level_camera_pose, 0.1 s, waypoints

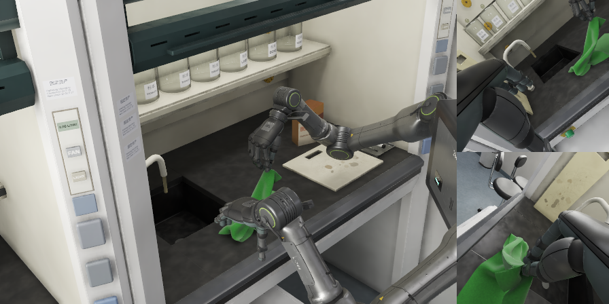R 86 921 1586, -7 100 -7, -69 -10 -72, 0, tips 18 45 150, 24 60 149, 4 59 149, -15 58 145, -33 60 130. L 7 838 1095, -14 97 21, 50 25 -83, 114, tips 18 13 147, 25 -124 148, 5 -125 149, -15 -125 145, -33 -123 122. Camera 1117, -2 47 88, 100 5 0
R522730647493600493431490428000t500500500i500500500m500500500r500500500l500500500 L502709524486597521550525417114t500500500i500500500m500500500r500500500l500500500

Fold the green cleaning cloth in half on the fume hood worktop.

R529742655499600498431498428000t501519494i500495498m501496498l500501499 L502710524486597520550525417114
